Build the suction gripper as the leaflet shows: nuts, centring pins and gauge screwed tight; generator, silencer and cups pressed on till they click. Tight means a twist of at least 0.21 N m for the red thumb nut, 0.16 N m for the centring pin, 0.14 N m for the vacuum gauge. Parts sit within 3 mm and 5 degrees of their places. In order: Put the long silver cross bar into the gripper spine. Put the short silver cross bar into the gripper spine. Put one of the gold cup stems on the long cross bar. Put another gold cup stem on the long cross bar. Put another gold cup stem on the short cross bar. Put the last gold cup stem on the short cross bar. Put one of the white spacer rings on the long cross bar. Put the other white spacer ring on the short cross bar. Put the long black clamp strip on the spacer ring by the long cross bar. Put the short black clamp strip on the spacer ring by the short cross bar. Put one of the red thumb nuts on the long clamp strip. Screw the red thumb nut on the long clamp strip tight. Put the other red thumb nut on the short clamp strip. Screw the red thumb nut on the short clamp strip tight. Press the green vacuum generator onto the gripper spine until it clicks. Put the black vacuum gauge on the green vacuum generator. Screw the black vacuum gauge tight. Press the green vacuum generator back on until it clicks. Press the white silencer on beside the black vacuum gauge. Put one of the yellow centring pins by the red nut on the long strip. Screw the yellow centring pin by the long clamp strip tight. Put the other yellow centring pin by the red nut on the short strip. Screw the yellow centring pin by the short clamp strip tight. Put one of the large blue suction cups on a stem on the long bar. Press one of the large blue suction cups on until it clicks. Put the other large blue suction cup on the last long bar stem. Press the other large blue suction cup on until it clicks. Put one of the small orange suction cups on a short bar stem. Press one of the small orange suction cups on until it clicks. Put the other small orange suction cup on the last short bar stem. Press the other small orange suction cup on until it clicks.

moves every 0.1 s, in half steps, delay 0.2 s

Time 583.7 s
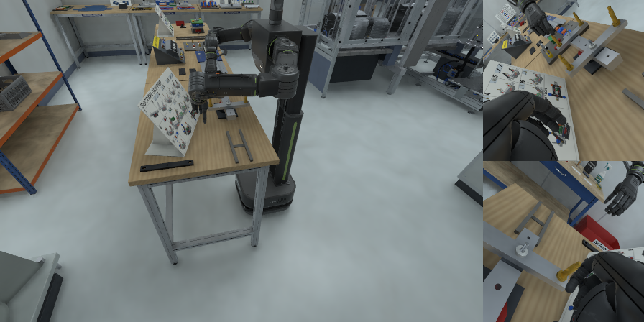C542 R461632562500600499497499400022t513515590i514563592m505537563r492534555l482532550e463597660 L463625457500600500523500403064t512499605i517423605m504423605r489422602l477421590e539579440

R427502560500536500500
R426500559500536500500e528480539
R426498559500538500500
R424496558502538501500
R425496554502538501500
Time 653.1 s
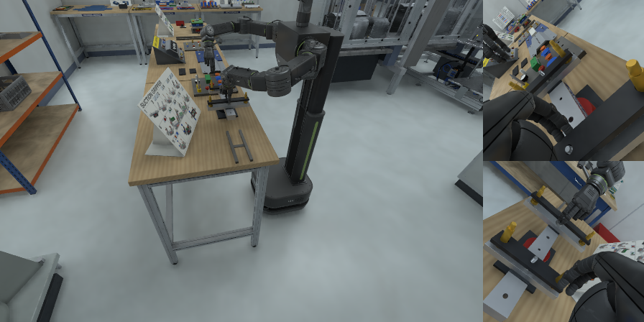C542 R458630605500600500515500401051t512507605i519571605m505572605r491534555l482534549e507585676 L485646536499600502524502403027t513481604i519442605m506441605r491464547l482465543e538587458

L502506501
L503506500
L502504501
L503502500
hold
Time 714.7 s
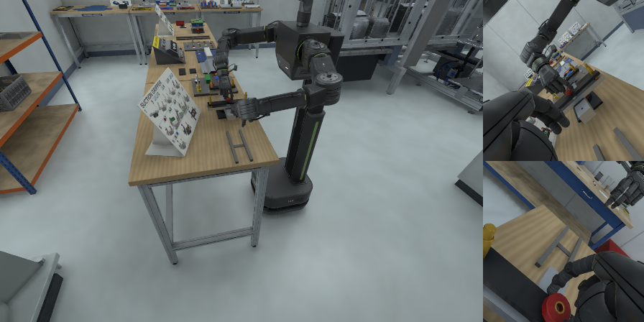C542 R485645536502600499523498403006t498527604i527554605m505537558r492534553l482534548e486593632 L503630461493594533522534409052t513493605i520429606m506428605r491466555l482467550e579585442

R502500504t513505498i492494497
Rt513507498i492493497
Rt512508498i493492498
Rt510509497
Rt505499500i497501500
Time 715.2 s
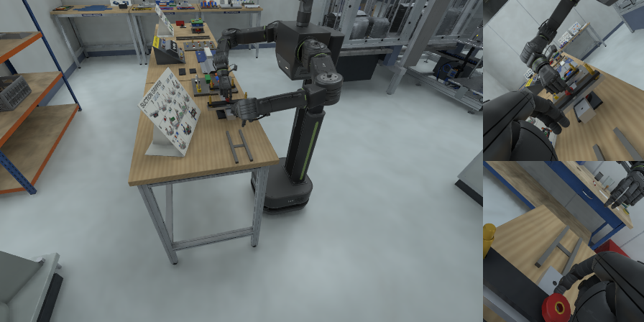C542 R485645536502600499523498403014t508521604i517559605m505537558r492534553l482534548e486593632 L503630461493594533522534409052t513493605i520429606m506428605r491466555l482467550e579585442

Rt503496500i498503500
Rt502494500i499505500
Rt498496500i502503500
Rt490499500i509501500
Rt483504500i515495500
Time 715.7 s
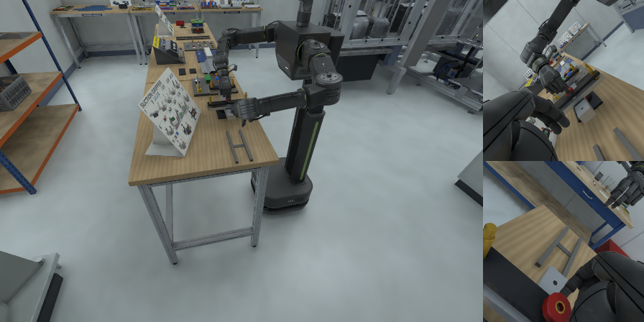C542 R485645536502600499523498403021t514517604i512563605m505537558r492534553l482534548e486593632 L503630461493594533522534409052t513493605i520429606m506428605r491466555l482467550e579585442

Rt483508500i516492500
Rt490509500i510491500
Rt499511500i501491499
Rt507512499i495489498
Rt508511499i493489497
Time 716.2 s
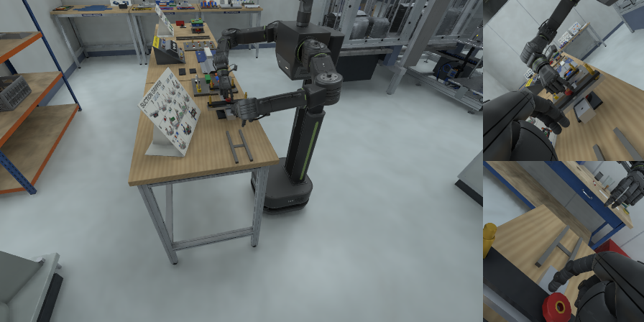C542 R485645536502600499523498403011t495523604i530556605m505537558r492534553l482534548e486593632 L503630461493594533522534409052t513493605i520429606m506428605r491466555l482467550e579585442

Rt509506500i495492498
Rt509504500i494493498
Rt510504499i493494498
Rt511504498i492494497
Rt512505498i492494497
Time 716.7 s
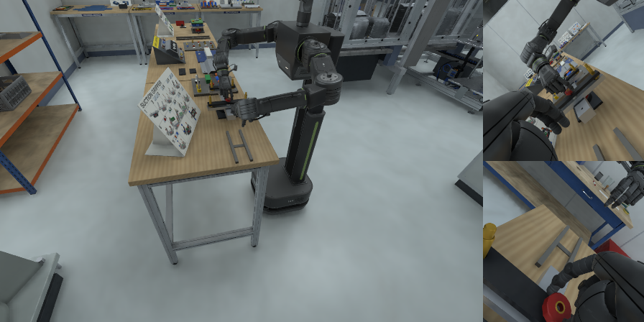C542 R485645536502600499523498403007t499526604i526554605m505537558r492534553l482534548e486593632 L503630461493594533522534409052t513493605i520429606m506428605r491466555l482467550e579585442

Rt512507498i492493497
R500498503500500500500t512508498i493492498
Rt511509498i494491498
hold
Rt504498500i497502500
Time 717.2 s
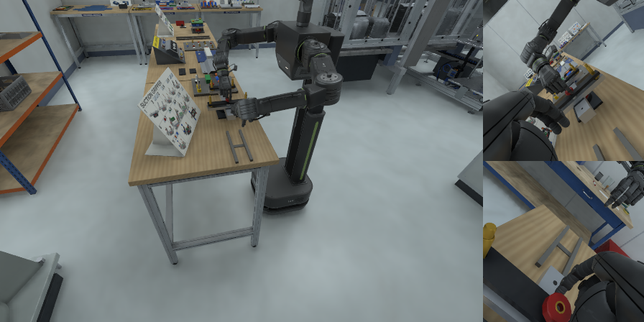C542 R485645536502600499523498403015t509521604i515559605m505537558r492534553l482534548e486594632 L503630461493594533522534409052t513493605i520429606m506428605r491466555l482467550e579585442

Rt502495500i499505500
Rt500495500
Rt493497500i506502500
Rt486502500i514497500
Rt482507500i517493500
